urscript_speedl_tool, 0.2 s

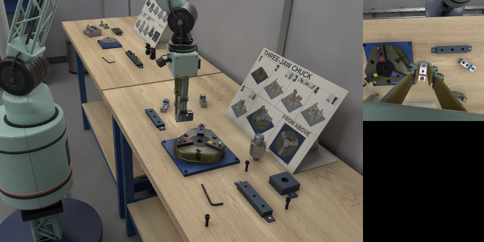R 16 633 1163, 1 100 2, -24 -1 97, 24. Base. Camera 717, 1 50 87, 100 -3 0

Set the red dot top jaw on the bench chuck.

speedl(in_tool([0.077, -0.200, -0.066, -0.02, -0.01, -0.24]), a=5)
rq_move(255)
set_base([0.000, 0.000, 0.00])
